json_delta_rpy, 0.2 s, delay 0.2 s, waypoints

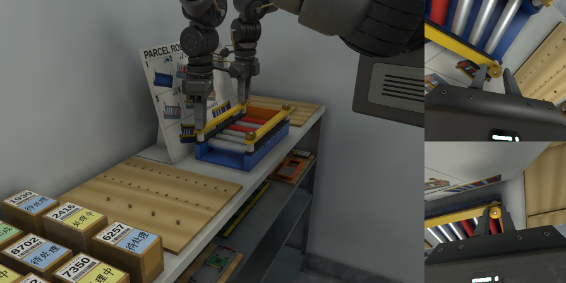R 591 -47 925, 0 -1 -100, 27 -96 1, 24. L 514 211 925, 0 0 -100, -57 82 0, 36. Camera -162 825 1247, 66 -64 -38, -70 -72 0

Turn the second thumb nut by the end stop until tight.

{"right": {"position": {"x": -0.3, "y": -1.2, "z": -0.7}, "rotation": {"roll": 0.0, "pitch": 0.0, "yaw": -6.1}, "grip": 0.33}, "left": {"position": {"x": -0.1, "y": -0.2, "z": 0.7}, "rotation": {"roll": 0.0, "pitch": 0.1, "yaw": 57.3}}}
